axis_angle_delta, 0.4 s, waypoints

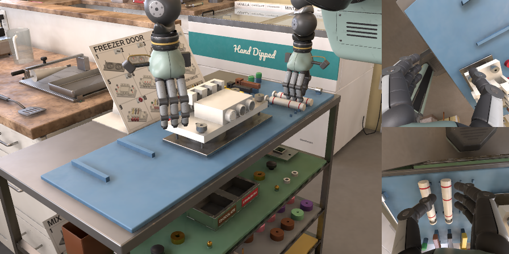R 383 -298 70, 1 0 -100, 0 100 0, 36, tips 0 -28 145, 23 26 147, 0 25 147, -23 26 147. L 404 300 203, 0 0 -100, 82 -58 1, 98, tips 0 59 145, 23 -58 147, 0 -57 147, -23 -58 147. Base. Camera -231 930 566, 61 -67 -42, -75 -66 -4

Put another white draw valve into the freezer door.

right position: 0.1 0.2 -3.8; rotation: -0.25 -0.85 -0.47 0.1; gripper: 3.6; thumb: 0.0 0.0 0.0; index: 0.0 0.0 0.0; middle: 0.0 0.0 0.0; ring: 0.0 0.0 0.0
left position: 0.0 0.0 0.0; gripper: 9.9; thumb: 0.0 0.0 0.0; index: 0.0 0.0 0.0; middle: 0.0 0.0 0.0; ring: 0.0 0.0 0.0
base: 0.0 0.0 0.0
